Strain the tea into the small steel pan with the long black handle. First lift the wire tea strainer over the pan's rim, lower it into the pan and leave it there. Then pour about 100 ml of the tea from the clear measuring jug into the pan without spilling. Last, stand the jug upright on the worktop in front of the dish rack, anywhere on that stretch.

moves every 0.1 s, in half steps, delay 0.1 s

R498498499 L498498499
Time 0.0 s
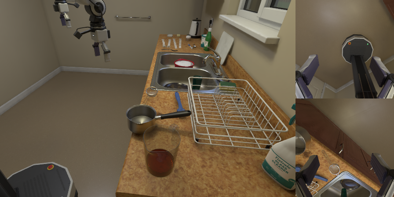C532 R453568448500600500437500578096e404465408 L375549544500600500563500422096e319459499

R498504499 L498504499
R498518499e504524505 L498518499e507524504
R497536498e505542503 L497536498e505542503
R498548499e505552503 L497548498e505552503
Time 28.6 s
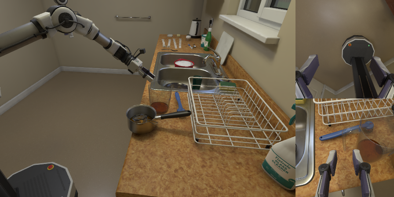C532 R511600464579557476473497404032e420523433 L375564544500600500563500422096e319474499

hold
hold
hold
hold
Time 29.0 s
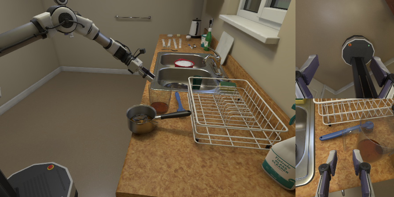C532 R511600464579557476473497404032e420523433 L375564544500600500563500422096e319474499

hold
hold
hold
hold
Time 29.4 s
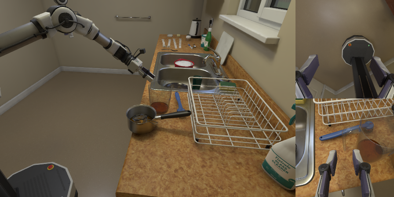C532 R511600464579557476473497404032e420523433 L375564544500600500563500422096e319474499

hold
hold
hold
hold
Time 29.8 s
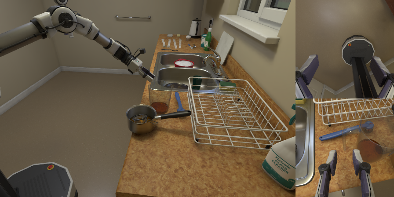C532 R511600464579557476473497404032e420523433 L375564544500600500563500422096e319474499

done
